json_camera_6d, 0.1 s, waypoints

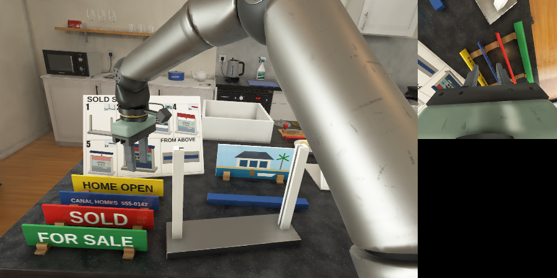R -185 60 619, -5 92 39, -35 35 -87, 40. Camera 483, 6 -92 -40
{"arm": {"position": [-0.185, 0.060, 0.619], "rotation": [0.934, 0.186, -0.304, -0.352, 0.352, -0.867], "gripper": 0.040}}

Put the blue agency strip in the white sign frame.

{"arm": {"position": [-0.241, 0.089, 0.641], "rotation": [0.988, 0.117, -0.105, -0.143, 0.386, -0.911], "gripper": 0.040}}
